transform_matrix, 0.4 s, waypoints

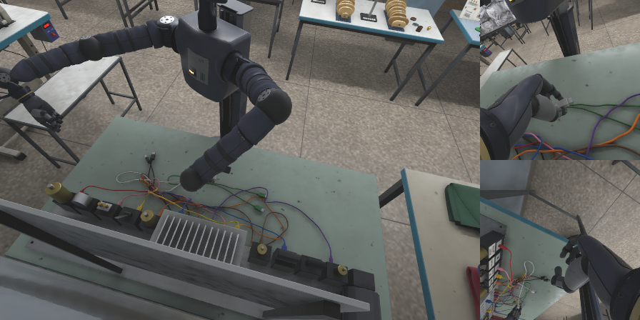R 656 -242 154, -24 91 -34, 9 -33 -94, 10, tips 18 29 107, 18 65 108, 6 43 74, -10 41 66, -22 40 59. L 386 333 84, -20 16 -97, 62 79 0, 4, tips 13 -34 125, 15 -60 126, 7 -45 63, -10 -43 56, -22 -42 51. Base. Camera 684 677 862, -46 -34 -82, -65 76 5
right matrix: 0.968 0.088 -0.236 0.656 0.252 -0.328 0.910 -0.242 0.003 -0.941 -0.339 0.154; gripper: 0.010; thumb: 0.018 0.029 0.107; index: 0.018 0.065 0.108; middle: 0.006 0.043 0.074; ring: -0.010 0.041 0.066; little: -0.022 0.040 0.059
left matrix: -0.761 0.618 -0.197 0.386 0.597 0.786 0.160 0.333 0.254 0.005 -0.967 0.084; gripper: 0.004; thumb: 0.013 -0.034 0.125; index: 0.015 -0.060 0.126; middle: 0.007 -0.045 0.063; ring: -0.010 -0.043 0.056; little: -0.022 -0.042 0.051
base: 0.000 0.000 0.000

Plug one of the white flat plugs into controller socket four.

right matrix: 0.968 0.088 -0.236 0.656 0.252 -0.328 0.910 -0.242 0.003 -0.941 -0.340 0.154; thumb: 0.017 0.028 0.106; index: 0.018 0.066 0.108; middle: 0.006 0.044 0.074
left matrix: -0.675 0.715 -0.181 0.384 0.689 0.699 0.192 0.363 0.264 0.005 -0.965 0.095; gripper: 0.000; thumb: 0.016 -0.048 0.121; index: 0.017 -0.046 0.122
